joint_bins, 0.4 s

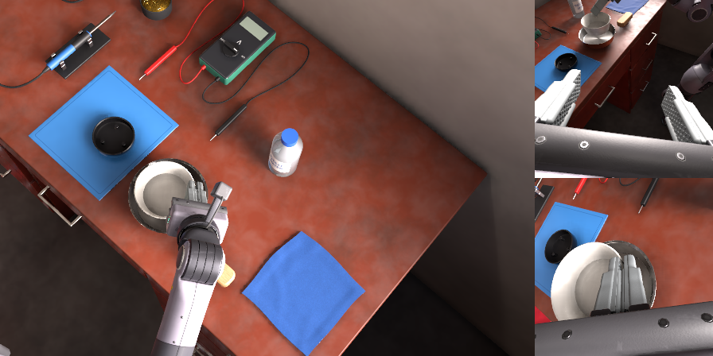R joints -5 9 30 124 -148 77 -3, 432 -396 99, 77 5 -63, -15 -96 -25, 4. L joints 44 29 -26 98 -76 90 -66, 425 88 255, -18 -87 -46, -92 31 -22, 94. Torso joints 380. Camera 40 -419 1238, 34 -9 -94, -6 -100 7

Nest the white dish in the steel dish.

123 124 126 113 128 109 118 1 128 128 128 128 128 128 128 255 128
